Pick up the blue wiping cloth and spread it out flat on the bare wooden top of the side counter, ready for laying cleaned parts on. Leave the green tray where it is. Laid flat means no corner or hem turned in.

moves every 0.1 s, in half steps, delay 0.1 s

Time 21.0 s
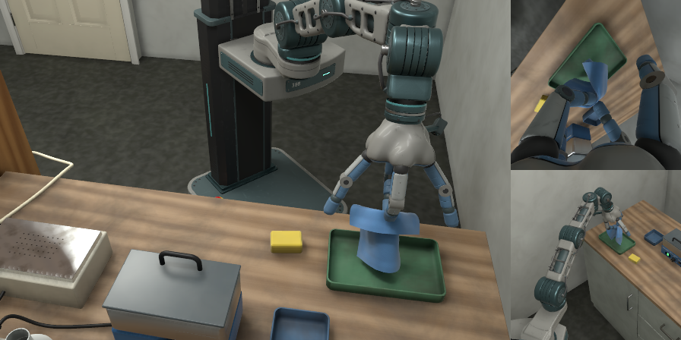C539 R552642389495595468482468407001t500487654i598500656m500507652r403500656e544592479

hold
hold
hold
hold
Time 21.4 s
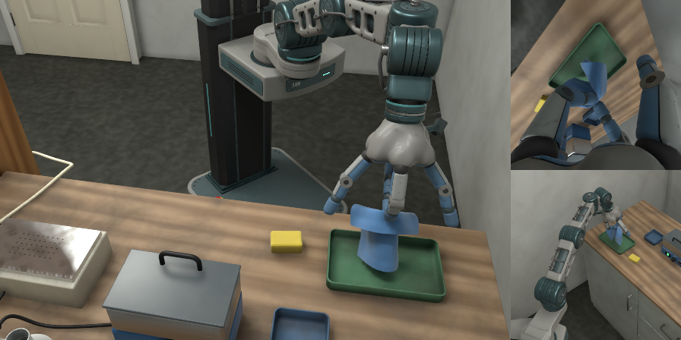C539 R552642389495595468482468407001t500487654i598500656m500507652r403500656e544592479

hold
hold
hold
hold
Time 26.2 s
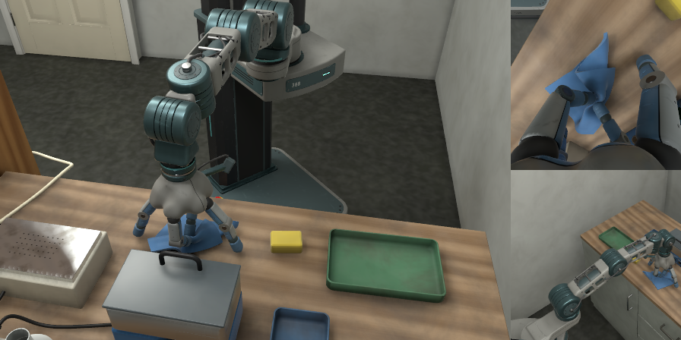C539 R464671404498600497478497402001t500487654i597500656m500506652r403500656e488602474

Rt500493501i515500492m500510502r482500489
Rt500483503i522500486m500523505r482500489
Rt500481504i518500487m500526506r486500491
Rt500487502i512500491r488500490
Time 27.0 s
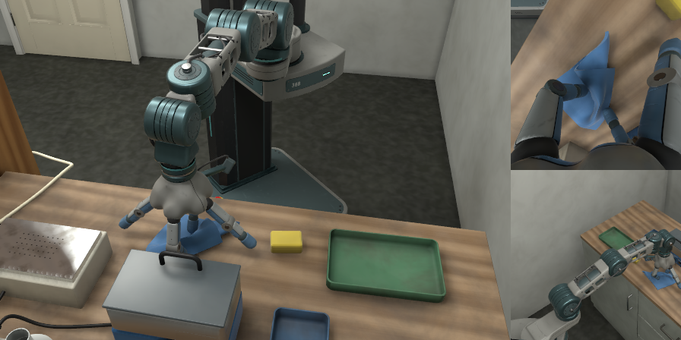C539 R464671404498600497478497402046t500468658i624500638m500532658r376500638e488602474

Rt500495500m500505500
R501500504502500500500t500489500m500512500
R503500505502500500500t500496500m500505500
R503500505t500490500m500510500
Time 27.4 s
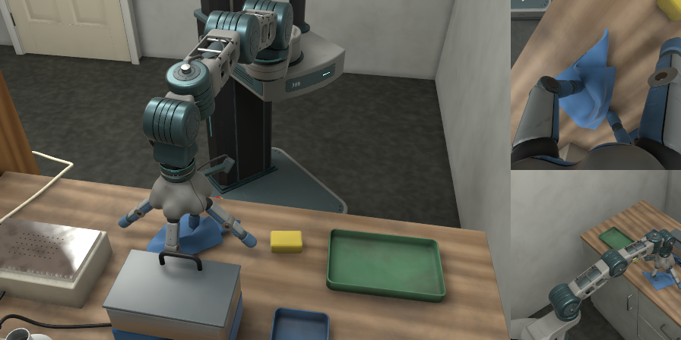C539 R465671405499600499478499402072t500454658i624500638m500545658r376500638e488603474

R499500504502500498500
R501498506
hold
R501496504
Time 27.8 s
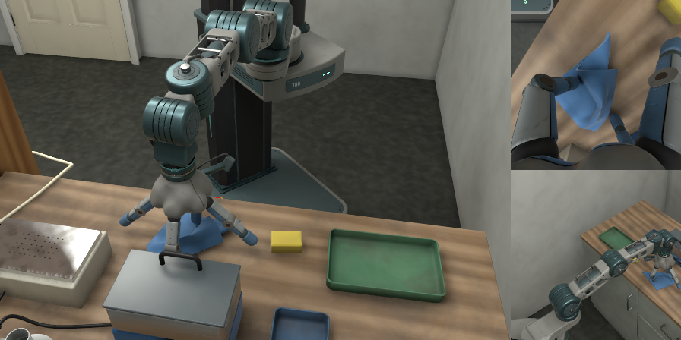C539 R465671406499600500478500402083t500449658i624500638m500551658r376500638e487602474

R499490504
R501478506
R503462509
R503442517
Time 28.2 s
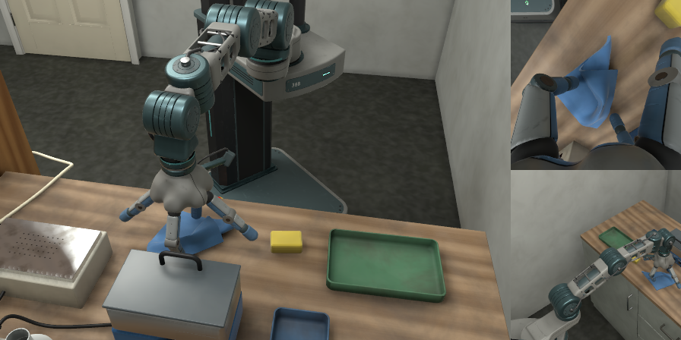C539 R465667407499600500478500402083t500449658i624500638m500551658r376500638e488598475

R504428527
R507416542
R513414555
R515418567
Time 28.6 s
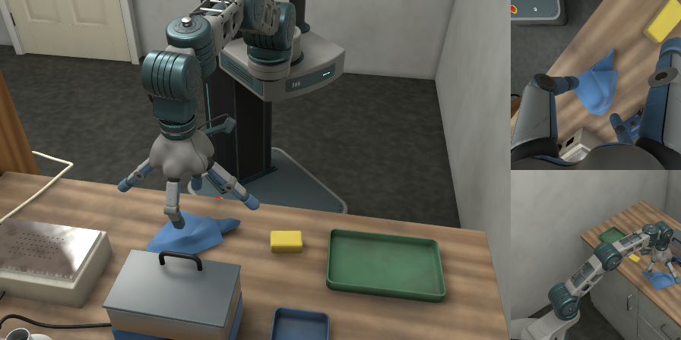C539 R466650415499600499478499402083t500448658i624500638m500551658r376500638e491583483

R515430571
R511458546
R505484517
hold
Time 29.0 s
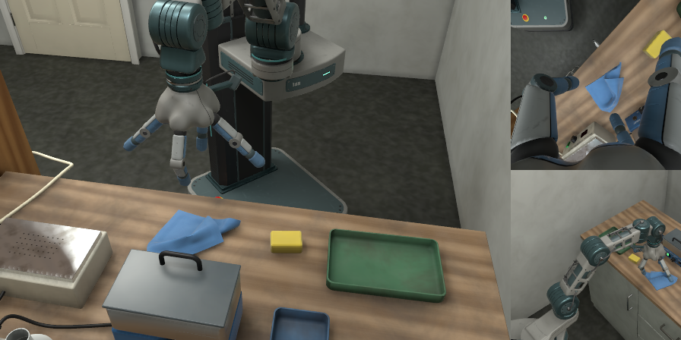C539 R469640425499600499478499402084t500448658i624500638m500551658r376500638e495572492

hold
hold
R494514489502508500500t500512500m500488500
R487528478500514500500
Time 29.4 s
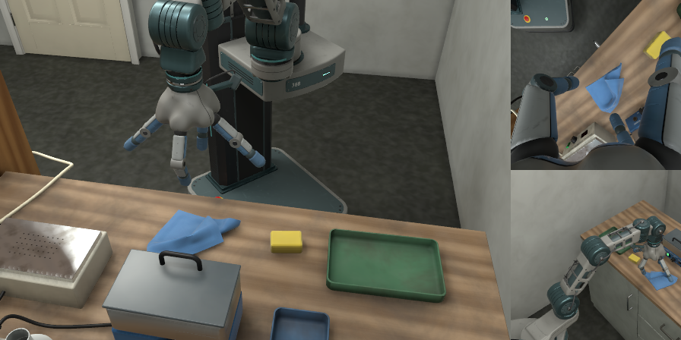C539 R468641424499600500476500403080t500450658i624500638m500549658r376500638e494574491

R485546471500518500500t500513500m500487500
R484556473500518500500t500513500m500487500
R487570478500518500500t500506498i499500501m500492497r501500501
R492578485498516500500t500505500i499500500m500495500r501500500
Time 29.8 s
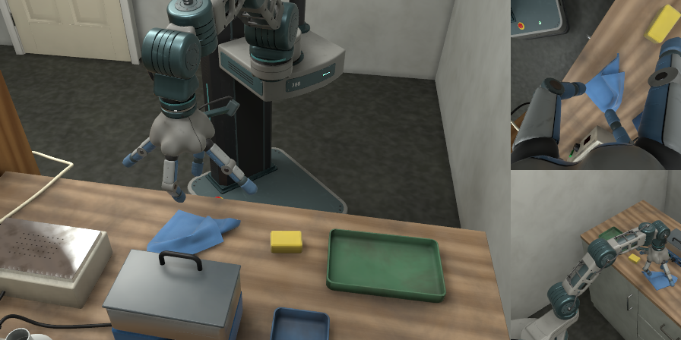C539 R465653418500600501463501407048t500467658i624500638m500534658r376500638e491581485

R497572493498510500500t500506498i499500501m500492497r501500501
R499560496t500513496i496500504m500482494r504500503
R498544498t500502499i501500500m500497499r499500500
R498530498t500506498i497500503m500491497r504500503
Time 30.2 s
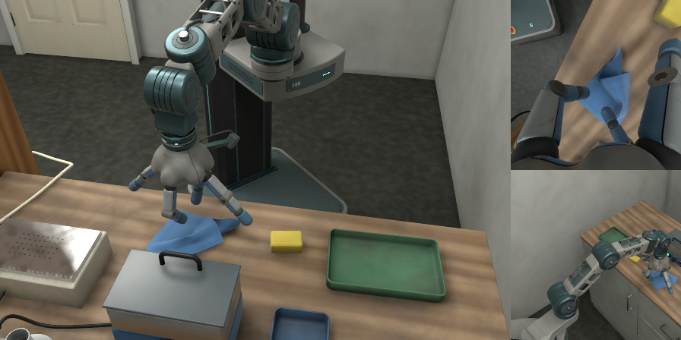C539 R464666417500600501459501409026t500476654i622500640m500522653r378500640e490585482

R500514500t500493503i502500498m500509504r497500498
Ri502500498
hold
Rt500498501
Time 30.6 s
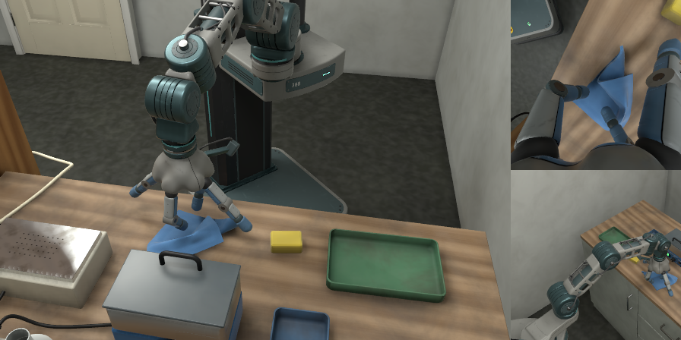C539 R464668417500600500459500409040t500470657i623500639m500529657r376500638e490586482

hold
R500502498
R501506496
R503508494
R503510494
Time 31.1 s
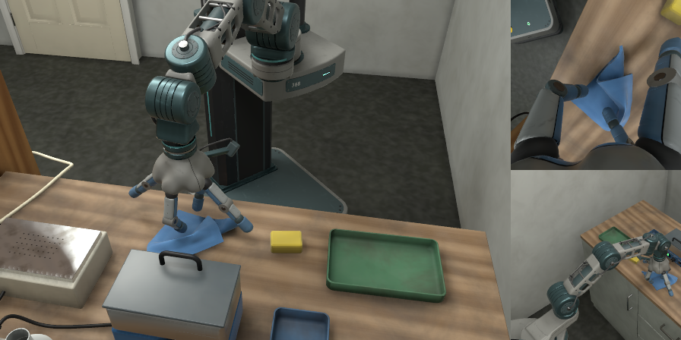C539 R465669417500600500459500409042t500469658i624500638m500530657r376500638e490586482

R503510494
R505506495
R507504493
R509502493
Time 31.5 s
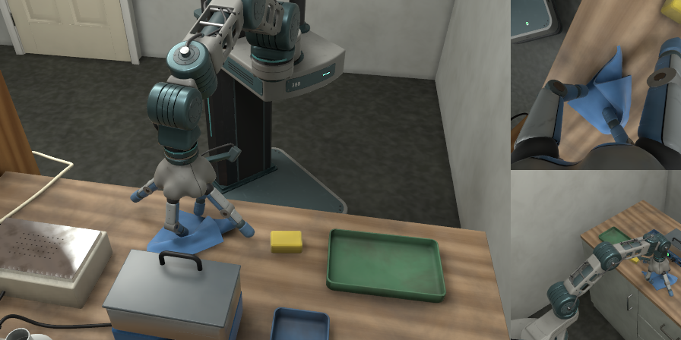C539 R465671415500600500459500409042t500469658i624500638m500530657r376500638e490588480

R509502493
R507500493
R508500491
R510500491
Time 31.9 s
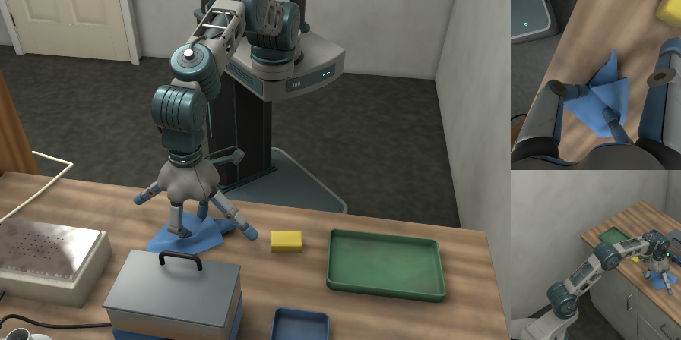C539 R467671414500600500459500409042t500469658i624500638m500530657r376500638e491589479

R509500495
R507504497
R502508498
R500512500
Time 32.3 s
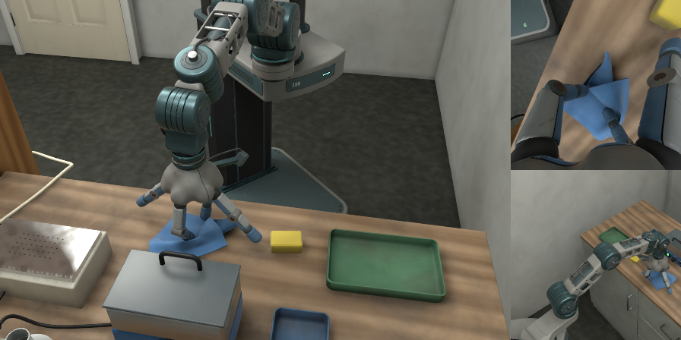C539 R469672413500600500459500409042t500469658i624500638m500530657r376500638e492590479

R500510500
R500500500
hold
hold
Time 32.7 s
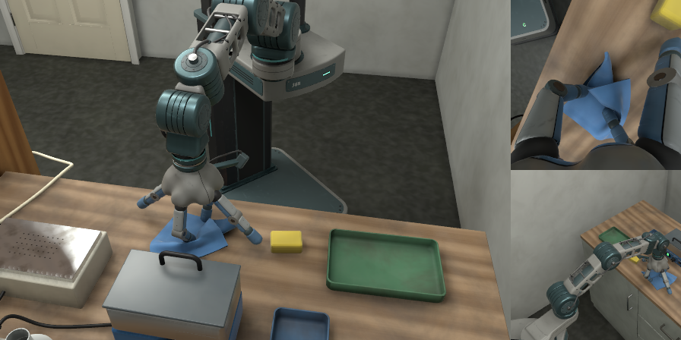C539 R469672413500600500459500409042t500470658i624500638m500530657r376500638e492590479

hold
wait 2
Rt500505500m500496501
Rm500496500
Rt500505500m500495500
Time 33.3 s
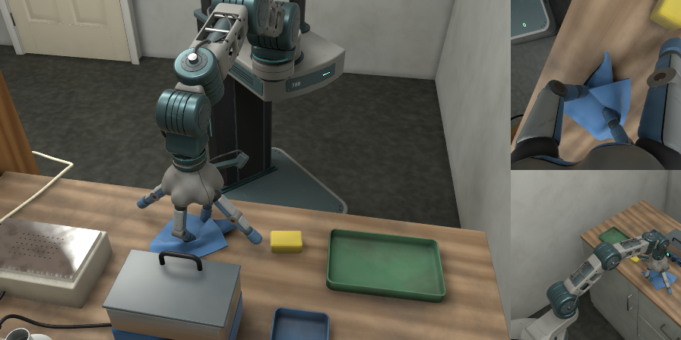C539 R469672413500600500459500409036t500473658i624500638m500528658r376500638e492590479

Rt500505500m500494500
Rt500505500
Rt500505500m500495500
Rt500505500m500494500
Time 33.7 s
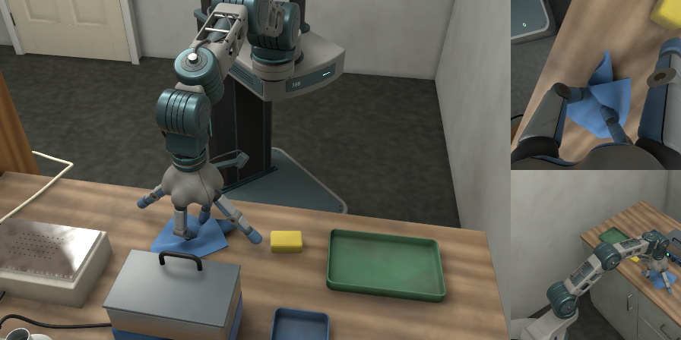C539 R469672413500600500459500409025t500479658i624500638m500523658r376500638e492590479

Rt500505500m500494500
Rt500505500m500495500
Rt500505500m500494500
Rt500505500m500494500
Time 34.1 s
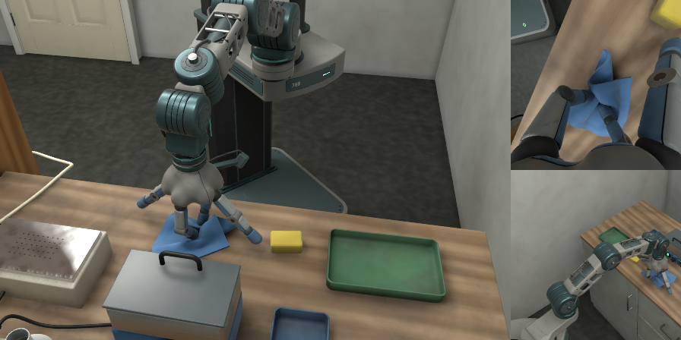C539 R469672413500600500459500409013t500484658i624500638m500517658r376500638e492590479

Rt500505500m500494500
Rt500505500m500494500
Rt500506500m500494500
Rt500506499m500494499
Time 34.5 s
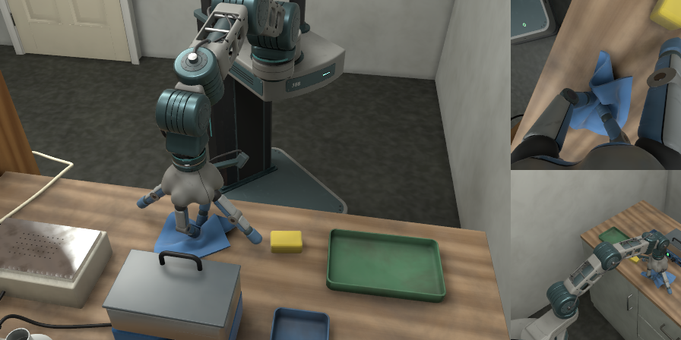C539 R469672413500600500459500409004t500489659i624500638m500512659r376500638e492590479

Rt500505498m500493497
Rt500514492i498500502m500480489r503500503
Rt500521487i494500505m500470480r506500505
Rt500523485i493500506m500467477r507500506
Ri493500506r507500506
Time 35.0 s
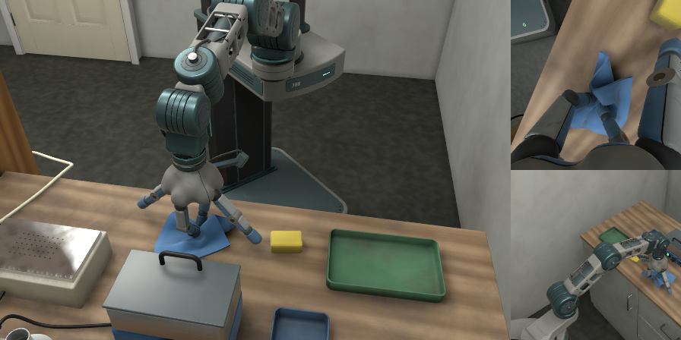C539 R469672413500600500459500409001t500490659i621500641m500510658r379500641e492590479

Ri493500505r507500505
Ri493500505r507500505
R500502500i493500505r507500505
R500496500493500503500i493500505r507500505
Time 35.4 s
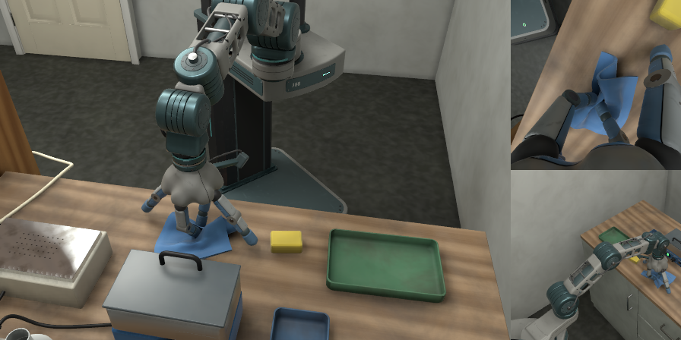C539 R469672413500600500459500409001t500490658i613500647m500510658r387500647e492590479

R502488500489500504500i493500505r507500505
R502466500487500506500i494500504r506500504
R498446498487500506500i497500501r503500501
R497424493489500504500i500500499r500500499
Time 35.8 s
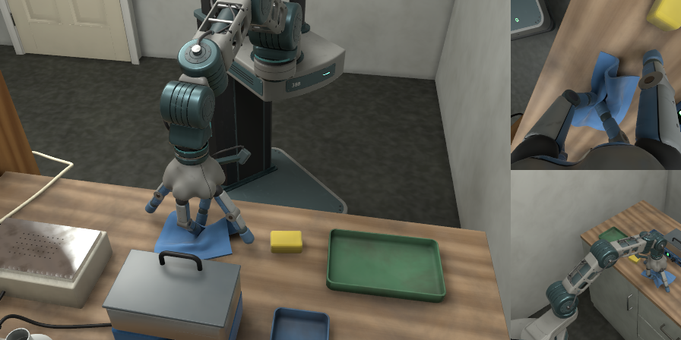C539 R469667412496600492459492409001t500490658i605500653m500510658r395500653e495582484

R494410487491500505500i500500499r500500499
R488406476491500505500i495500502r505500502
R487412469489500504500i493500504r507500504
R489444478
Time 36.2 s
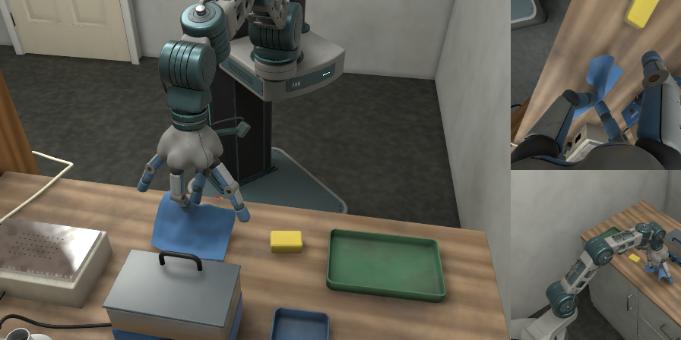C539 R467649408493599485460483410001t500490658i603500653m500510658r397500653e495579486

R495478491498500502500i496500502r504500502
hold
hold
hold
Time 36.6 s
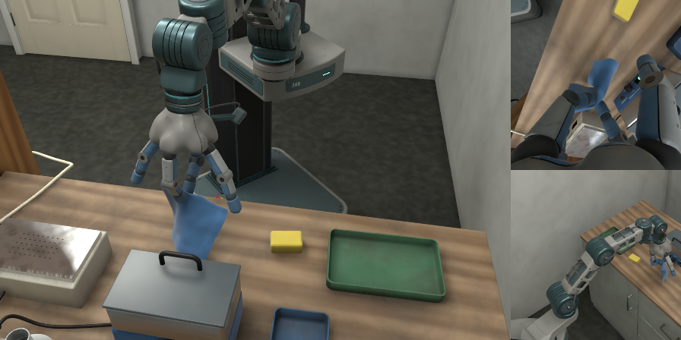C539 R466644406492598483460481410001t500490658i597500656m500510658r403500656e495579486

hold
hold
hold
hold
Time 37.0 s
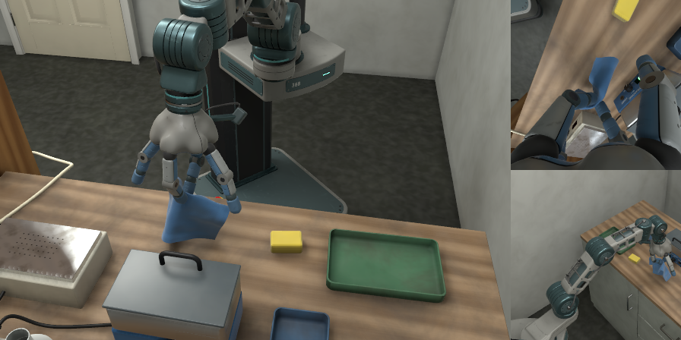C539 R466644406492598483460481410001t500490658i597500656m500510658r403500656e495579486

hold
hold
hold
hold
